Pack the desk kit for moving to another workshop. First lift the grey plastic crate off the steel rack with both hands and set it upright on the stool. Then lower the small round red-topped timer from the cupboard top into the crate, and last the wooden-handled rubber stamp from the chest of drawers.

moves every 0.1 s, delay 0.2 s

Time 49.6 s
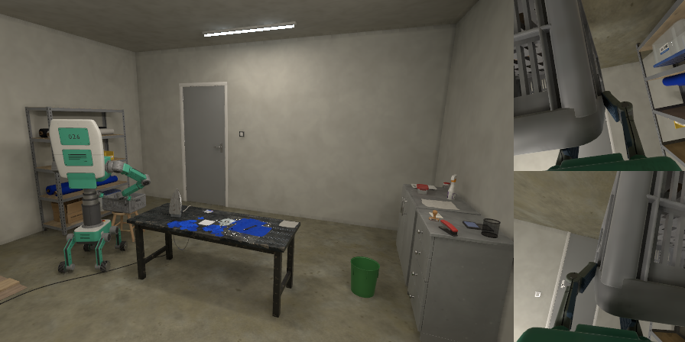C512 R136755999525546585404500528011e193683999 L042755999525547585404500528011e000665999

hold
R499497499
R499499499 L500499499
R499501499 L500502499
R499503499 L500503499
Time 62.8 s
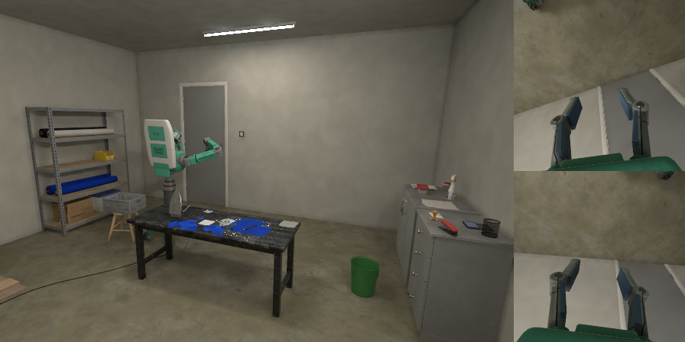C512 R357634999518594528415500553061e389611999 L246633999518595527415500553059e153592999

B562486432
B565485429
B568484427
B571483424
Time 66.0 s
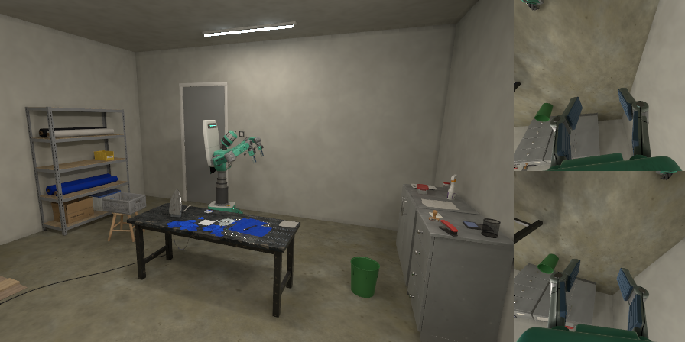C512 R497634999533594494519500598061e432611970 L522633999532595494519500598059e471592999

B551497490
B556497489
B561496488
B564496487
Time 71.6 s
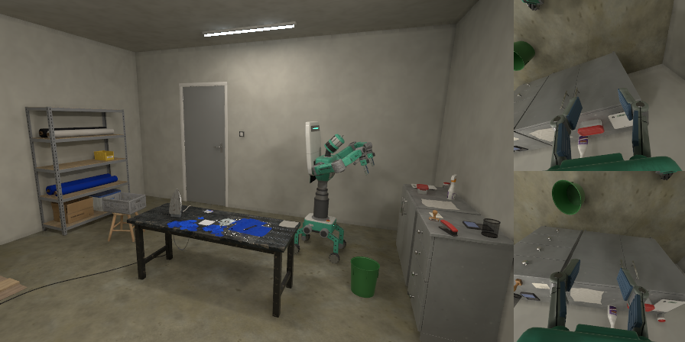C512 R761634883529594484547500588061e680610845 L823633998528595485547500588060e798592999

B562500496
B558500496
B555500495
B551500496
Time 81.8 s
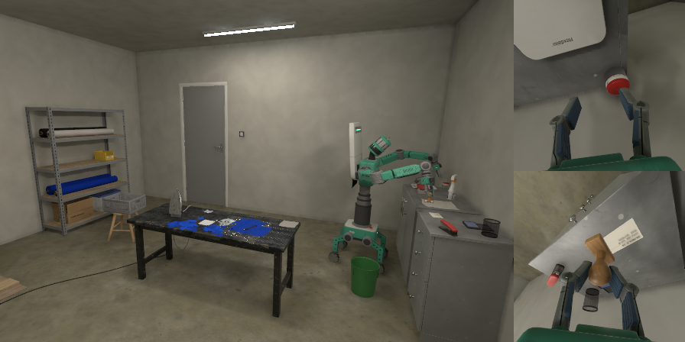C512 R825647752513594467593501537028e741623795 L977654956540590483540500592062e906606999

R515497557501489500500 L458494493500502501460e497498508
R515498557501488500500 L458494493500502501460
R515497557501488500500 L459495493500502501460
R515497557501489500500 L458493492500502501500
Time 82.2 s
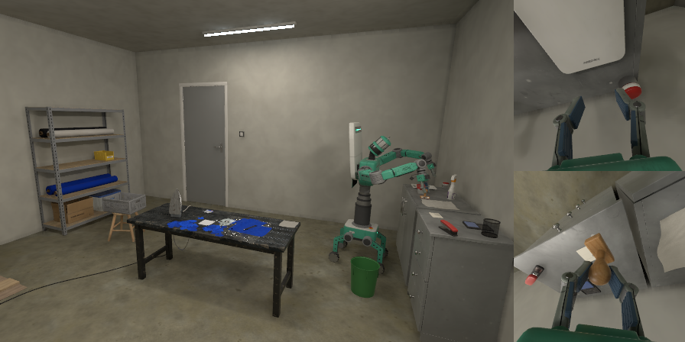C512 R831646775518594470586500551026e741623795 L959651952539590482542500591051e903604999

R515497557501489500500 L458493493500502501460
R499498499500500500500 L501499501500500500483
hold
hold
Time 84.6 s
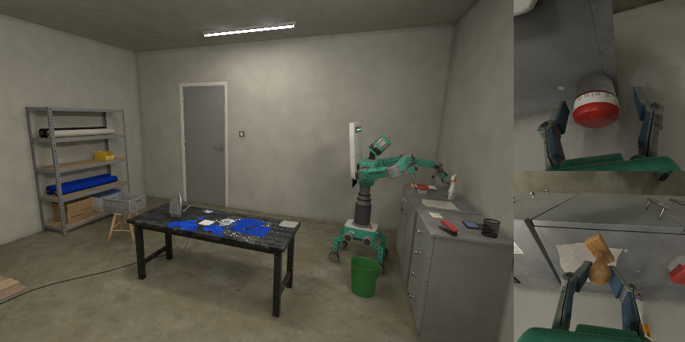C512 R850643848529594482552500585026e775611800 L999679961539591484537500593095e912621999

hold
hold
R499499500
hold
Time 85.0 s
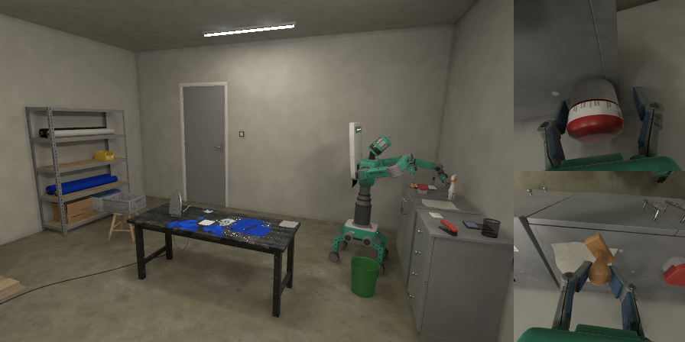C512 R851643850529594482550501586026e776611801 L999682960539591484537500593095e913623999

R498499499 L498497499
R497500498
hold
L498498499
hold
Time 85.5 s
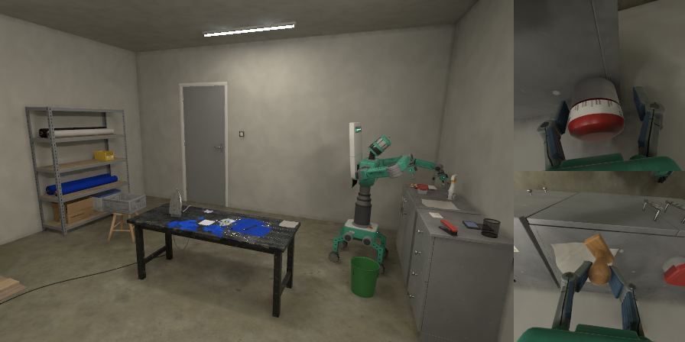C512 R851644850529594482550500586026e776611801 L999682960539591484537500593095e913622999

hold
R499498500 L498498500500500500460
L498498500500500500460
L499497500500500500460
L499497500500500500460
L498498500500500500460
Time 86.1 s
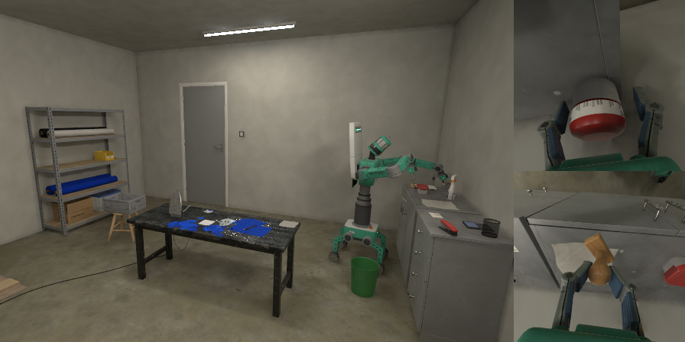C512 R851644850529594482550501586026e776611801 L999682960539591484537500593091e913622999

L498498500500500500490
L498498500500500500490
L499498500500500500490
L498494501
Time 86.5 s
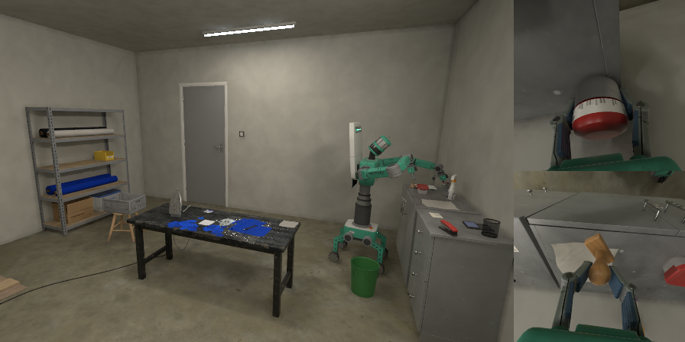C512 R851644850529594482550501586026e776611801 L999682960539591484537500593060e913622999

L496484501
L494471502
L491458503
L485452502
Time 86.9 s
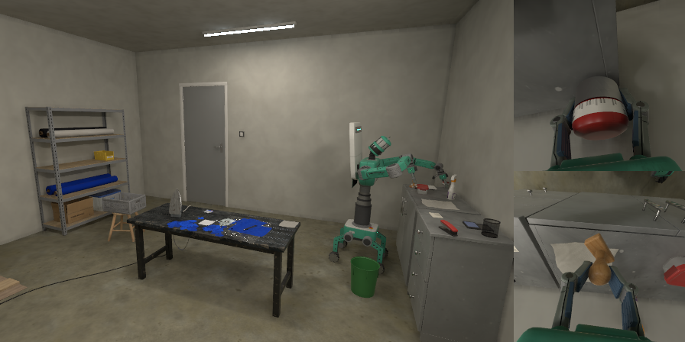C512 R851644850529594482550501586026e776611801 L999679960539591484537500593060e912621999

L476453499
L466460497500501500500
L457470494500502500500
L451481491
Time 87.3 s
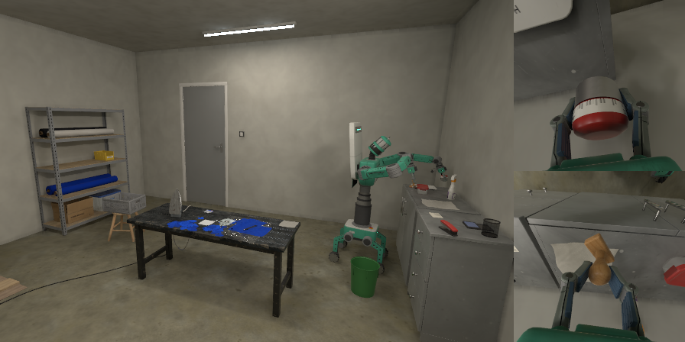C512 R851644850529594482550501586026e776611801 L994661960539591484537500593060e910612999

L448487489500502501500
L446490488500503501500
L447491488500503501500
L447491488500502501500e495496509
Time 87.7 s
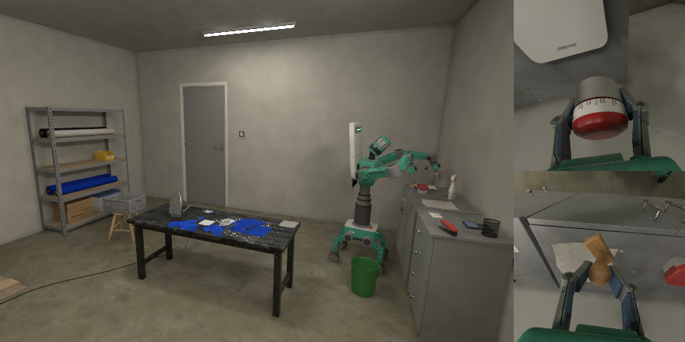C512 R851644850529594482550500586026e776611801 L974653957539590483540500592060e905606999

L447491488500502501500
L446491489501502501500
L446490489500503501500
L447491488500503501500
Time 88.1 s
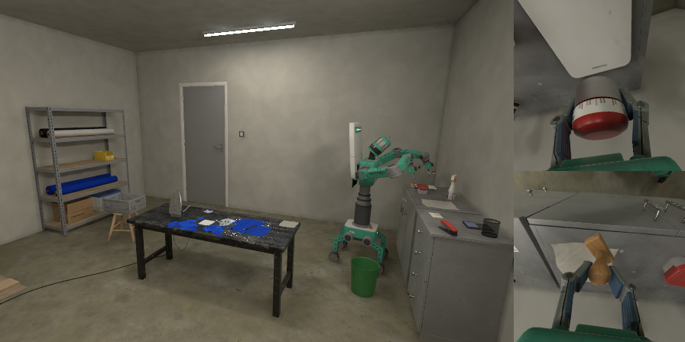C512 R851644850529594482550501586026e776611801 L952650952539590481543500590060e902603999

L447491488
L447491488501502500500
L446491488500503500500
L448491489500503501500
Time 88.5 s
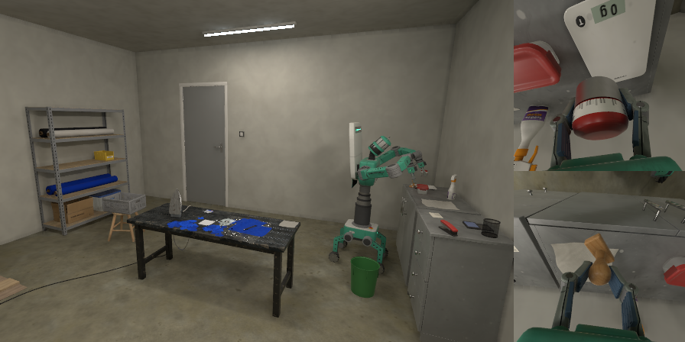C512 R851644850529594482550501586026e776611801 L930647947538590480545500589060e900599999

L452491490500502501500
L460493491500502501500e500491487
L469494493
L480497496
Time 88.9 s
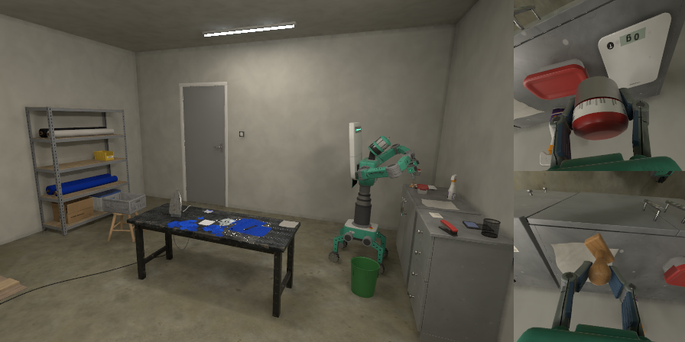C512 R851644850529594482550501586026e776611801 L910644942538590479549500587060e898592999

hold
L497498500
hold
hold
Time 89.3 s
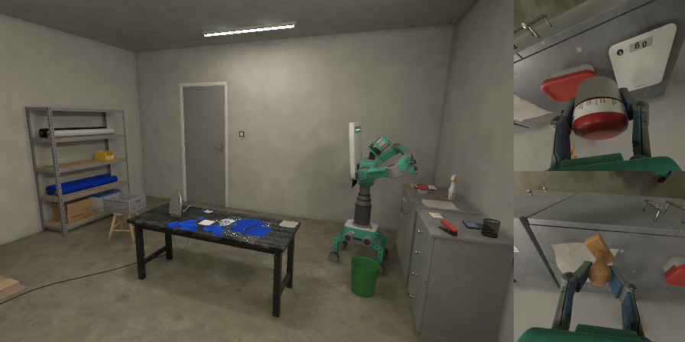C512 R851644849529594482550500586026e776611801 L903643941537590479549500587060e898590999

hold
hold
L499499501
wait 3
B499499499
B495497494
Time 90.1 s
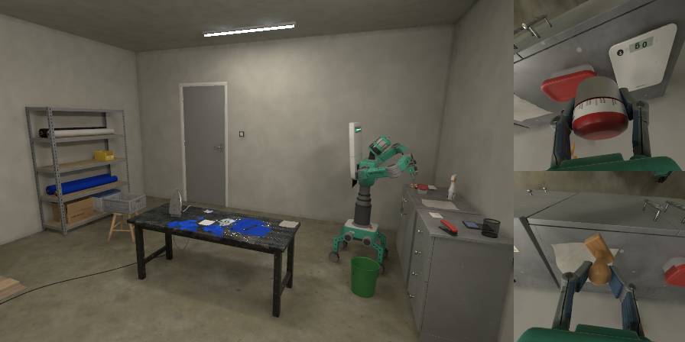C512 R851644849529594482550500586026e776611801 L903643941537591479549501587060e898590999

L499498500 B488494486
B480490478
B473486470
B467483463
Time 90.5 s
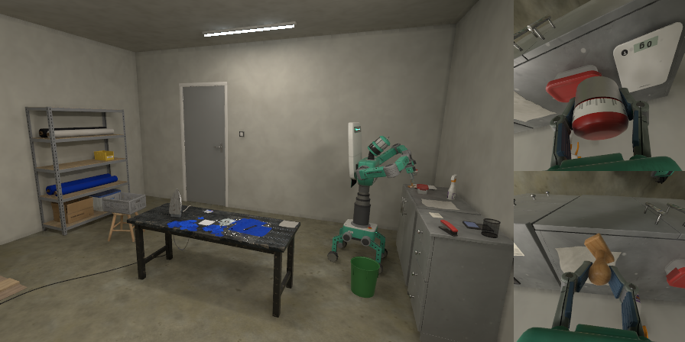C512 R845644848528594481553501585026e771611801 L900644938536591477552501586060e897590999

B461481456
B455478449
B450476444
B445474439
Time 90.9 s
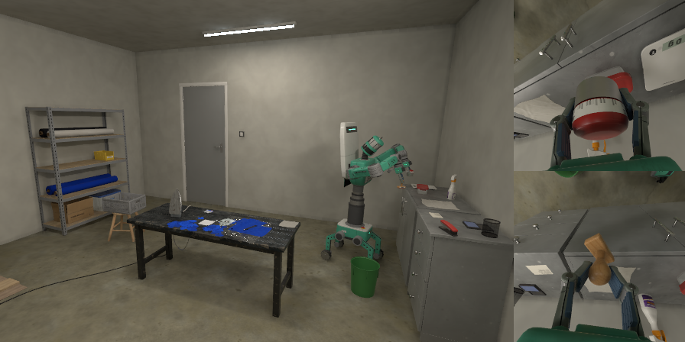C512 R816644843526594478562500578026e740611804 L881643925533591474561501579060e890590999

B442473435
B438472430
B435471428
B433470426
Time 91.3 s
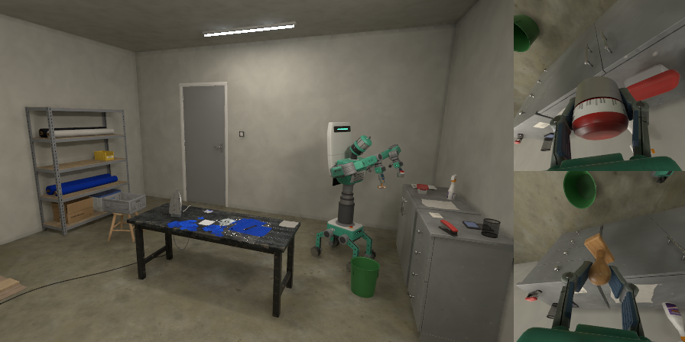C512 R770644841522594474575500566026e690611817 L849643911528591468575500567060e876590999

B433469425
B433469425
B433469426
B435470427
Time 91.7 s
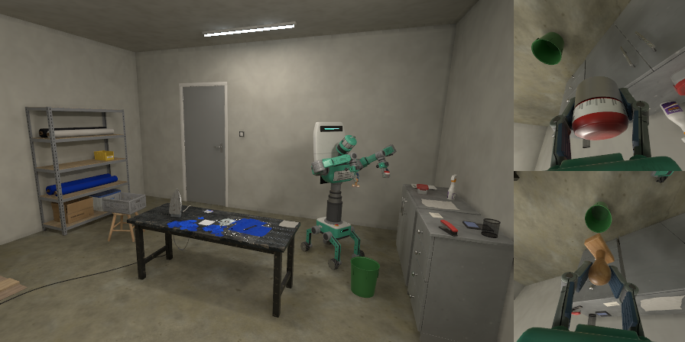C512 R709644853516594469589500545026e620611853 L803643901519591462589500546060e850590984

B438472430
B440473433
B444474437
B449476442
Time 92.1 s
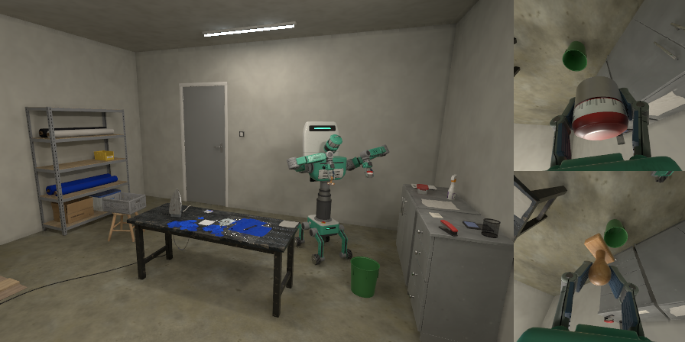C512 R667644871510594467596500528026e585611882 L768643901512591459596500529060e832590975

B454478448
B460480455
B466483462
B473486469
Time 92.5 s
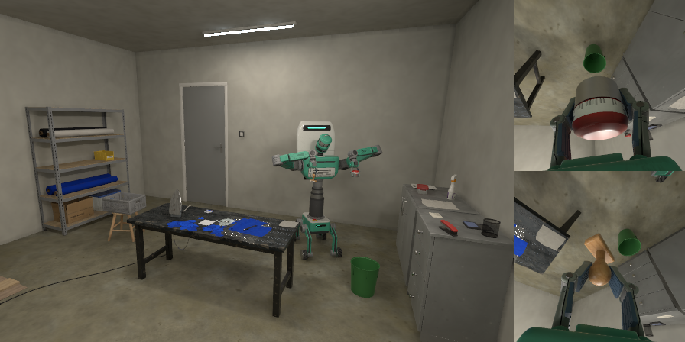C512 R632644894504594466599500512026e552611920 L737643907505591458599500513060e812590969

B480490476
B486493484
B493497492
B499497496
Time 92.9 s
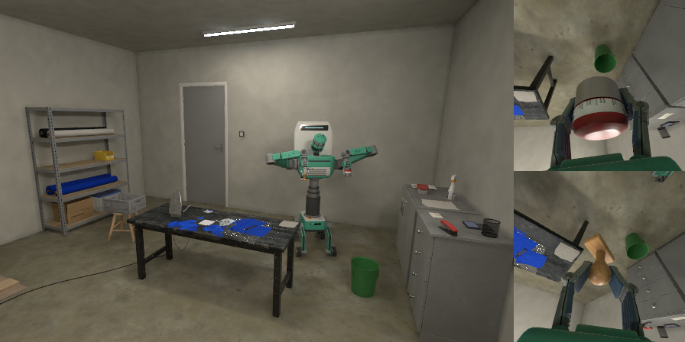C512 R616644908501594466600500504026e537611943 L721643912502590457600500505060e800590967

B502493493
B503486486
B503479479
B504473472
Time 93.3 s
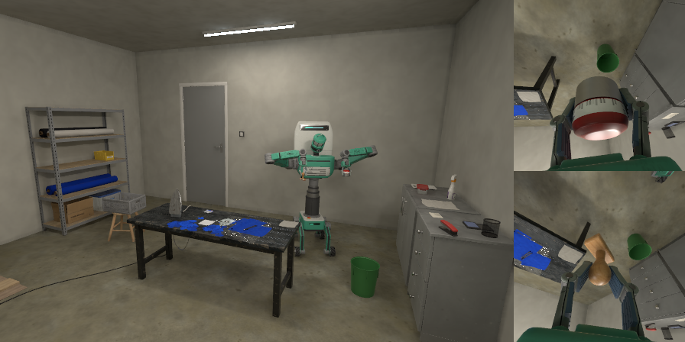C512 R613644909499594466600501501026e533611947 L718644911500591458600501502060e797590966

B505466465
B506461458
B506456452
B507451447
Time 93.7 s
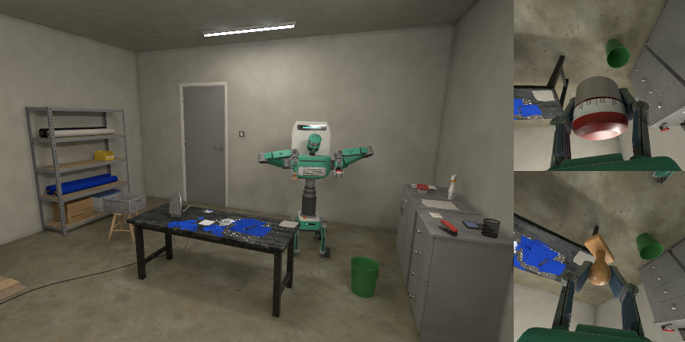C512 R590644912497594466600501492026e516611957 L695643905496591458600501494060e780589953

B507446442
B507441437
B507437432
B508433428
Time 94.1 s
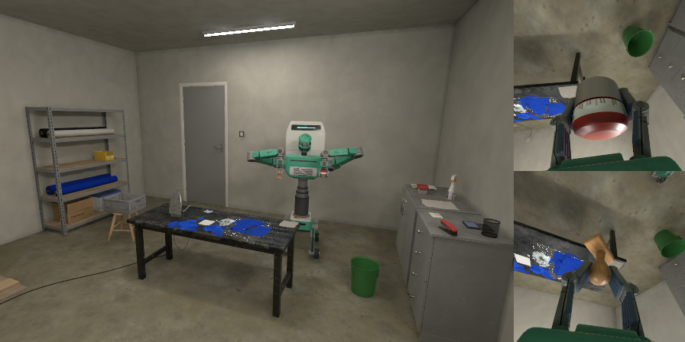C512 R552644923491594467597501477026e487611978 L655643898490591459597501478060e748589933

B508430425
B508428424
B508427423
B508426420
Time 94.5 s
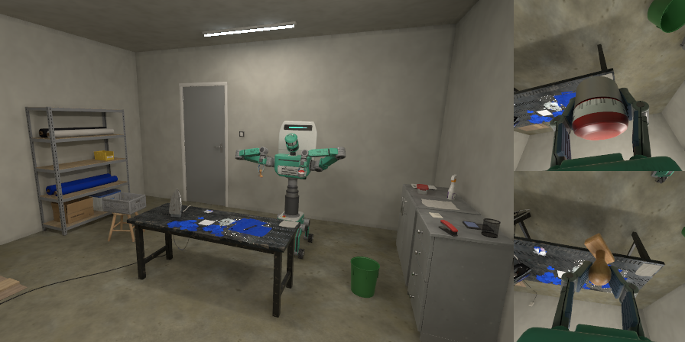C512 R499644950484594470589500454026e447611999 L593643901481591463589500455060e687589912

B508426419
B507426421
B508426421
B508427423
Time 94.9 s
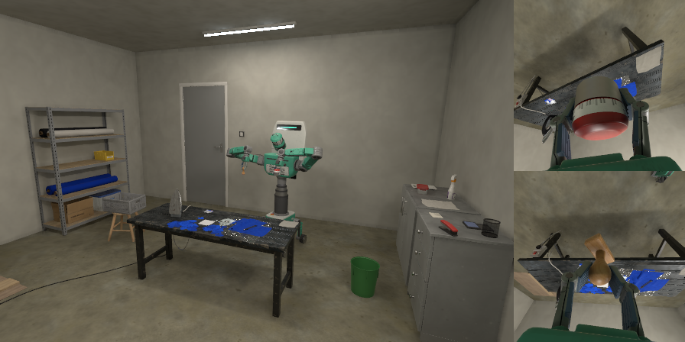C512 R461644982478594474577500437026e427611999 L542643915473591467578500437060e644590906

B508429424
B507432427
B507435431
B507439434
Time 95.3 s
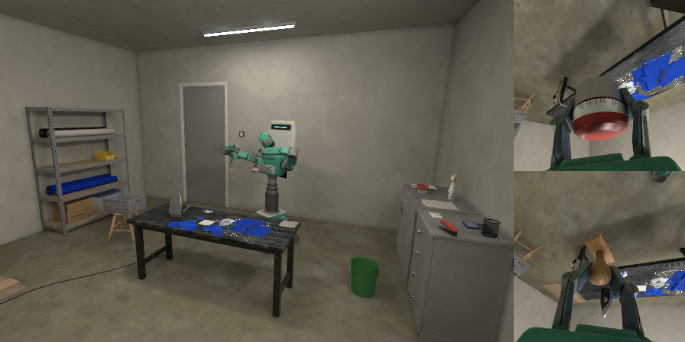C512 R424644999472594480559500419026e409611999 L486643947466591475560500420060e576590914

B507443438
B506448444
B506453450
B506459455
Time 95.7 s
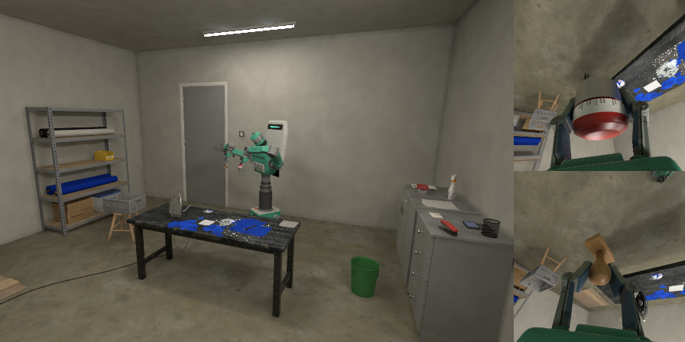C512 R407644999469594485545500411026e407611999 L455643974462591481546500411060e542590925

B505464461
B504470468
B504476475
B503483482
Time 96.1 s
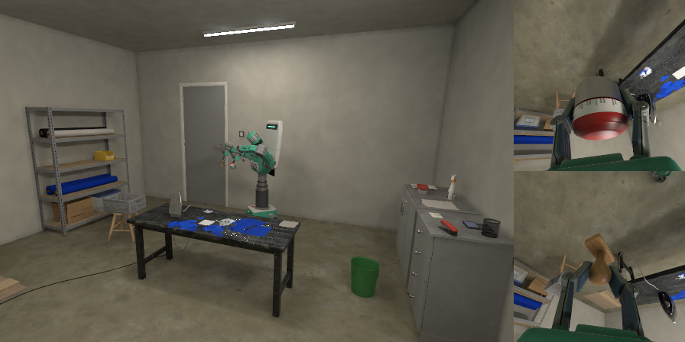C512 R398644999468594489534500406026e409611999 L434643999460591486535500406060e513590939

B502490488
hold
B502498500
B505496502
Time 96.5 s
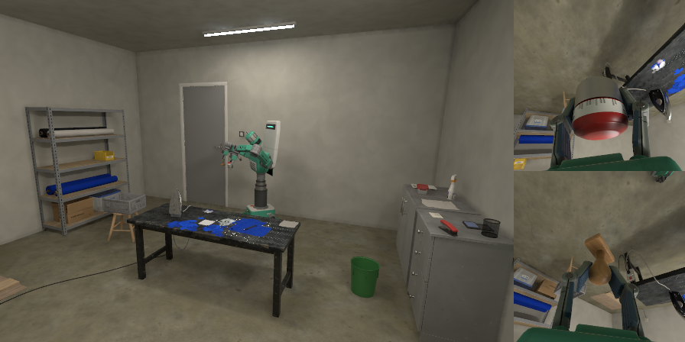C512 R396644999467594490529500404026e411611999 L427643999460591487530500405060e501590947

B508493502
B512489502
B515486503
B519484504
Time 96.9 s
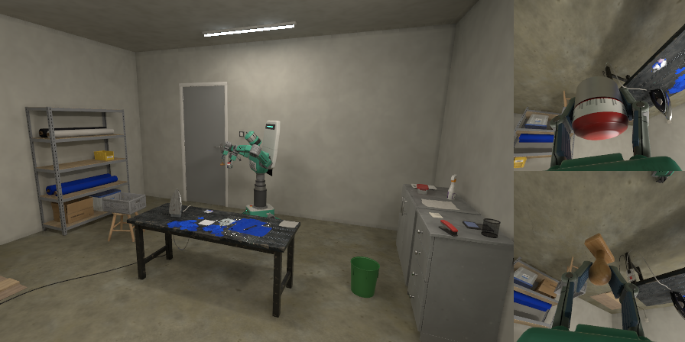C512 R394644999467594491529501404026e409611999 L425643999459591488530501405060e499590948

B522482505
B525479505
B528477506
B531474506
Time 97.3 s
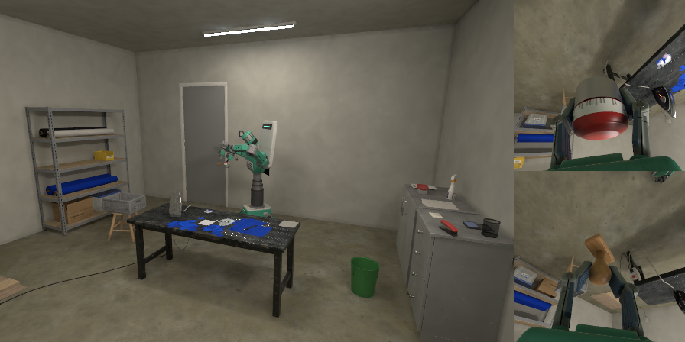C512 R383644999467594490530501405026e399611999 L415643999459590487531501405060e490590952

B534472507
B536469508
B539467508
B542465508
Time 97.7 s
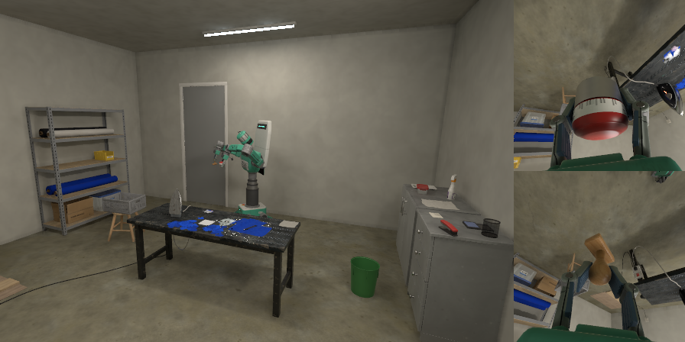C512 R367644999467594489532501405026e381611999 L401643999460591486533501406060e478590958

B545463509
B546461509
B549459510
B551457510
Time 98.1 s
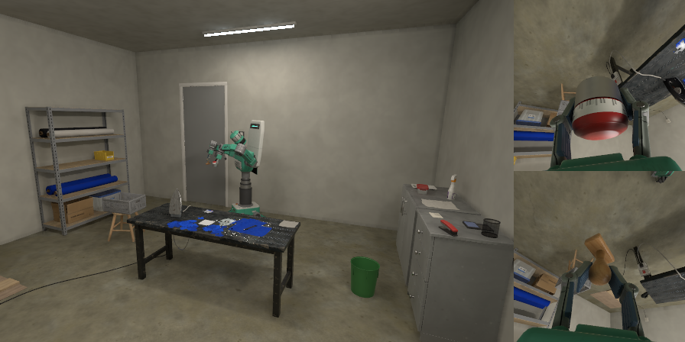C512 R344644999468594489535501406026e358611999 L381643999460591485536501407060e460590966

B553456511
B554455511
B555453511
B556452511
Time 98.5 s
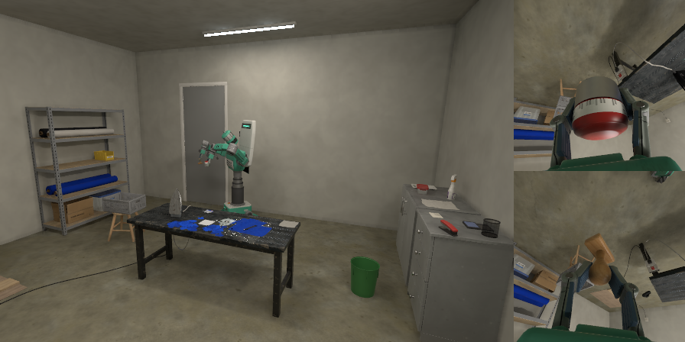C512 R317644999468594488538501407026e329611999 L357643999461591484538501408060e438590975

B558452511
B558452512
B559451512
B560450512
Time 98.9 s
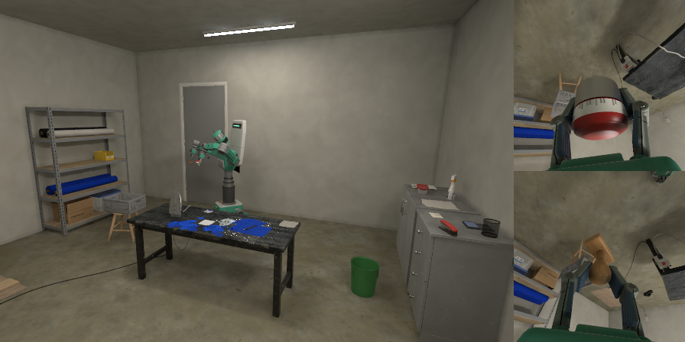C512 R283644999469594486541500409026e287611999 L326643999461591483542500409060e407590987

B560450512
B559450512
B559450512
B559450512
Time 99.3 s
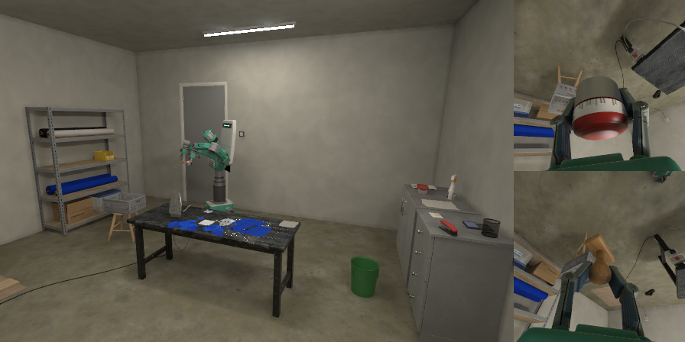C512 R251644999469594485544501410026e252611999 L298643999462591481545501411060e380590996

B559450512
B558451511
B557453511
B556454511
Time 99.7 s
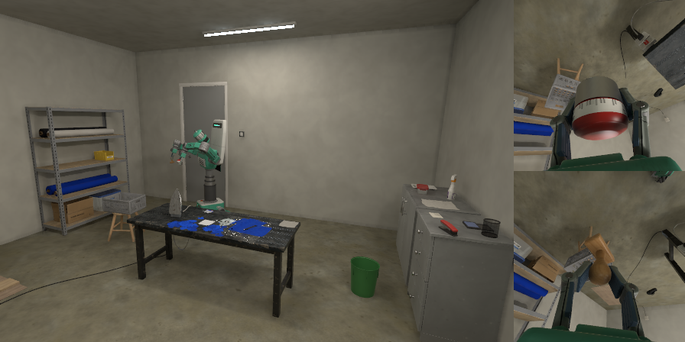C512 R220644999470594484547500412026e218611999 L270643999463591480548501412060e354590999

B555454511
B553455511
B552457511
B550459510
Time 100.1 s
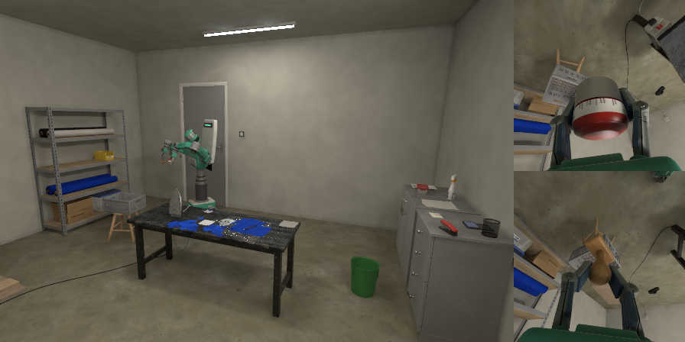C512 R194644999470594483550500413026e193611999 L246643999463591479551501414060e335590999

B548460509
B545461509
B543463509
B540466508
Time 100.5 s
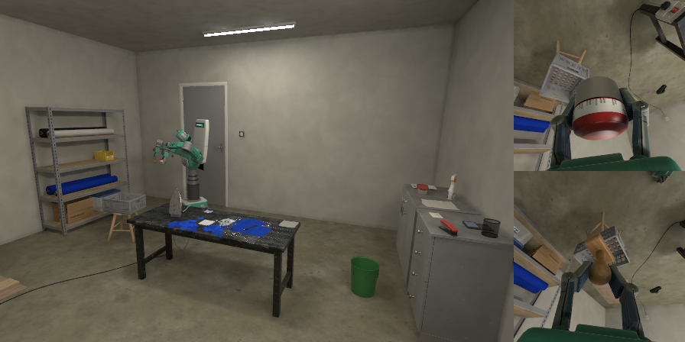C512 R167644999471594482552500415026e163611999 L222643999464591478553500415060e312590999

B538468507
B535471507
B533473507
B529475506
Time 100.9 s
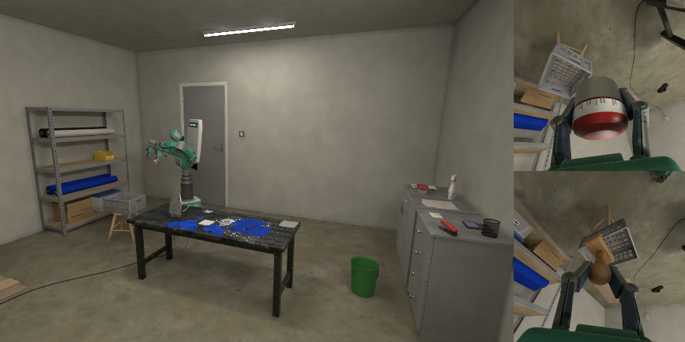C512 R146644999471594482554500416026e139611999 L203643999464591477555500417060e292590999

B526477505
B523480505
B520483504
B517486503
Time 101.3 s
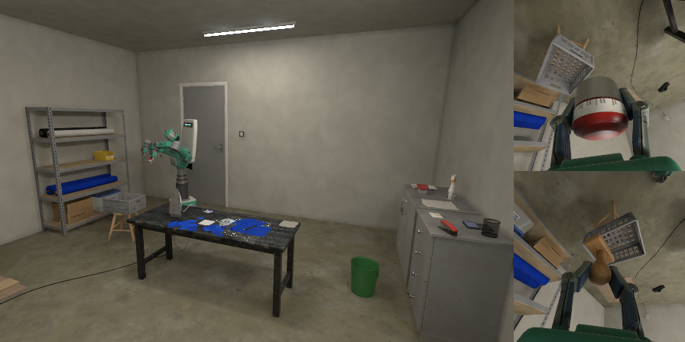C512 R130644999471594481556500417026e121611999 L189643999465591476557500418060e278590999

B513489503
B510492502
B507495501
B503497501
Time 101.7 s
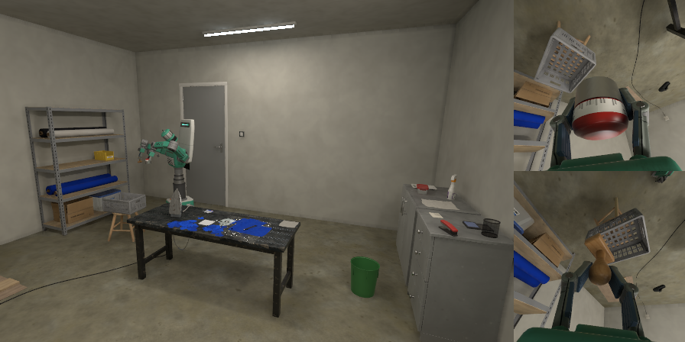C512 R122644999472594481557500418026e111611999 L181643999465591476557500418060e270590999

hold
hold
hold
hold
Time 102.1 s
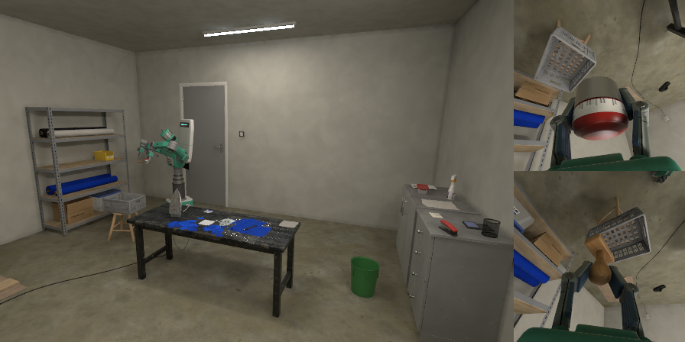C512 R120644999472594481557500418026e108611999 L180643999465591476558501418060e269590999

B502499501
B510493505
B522483512
B534474518
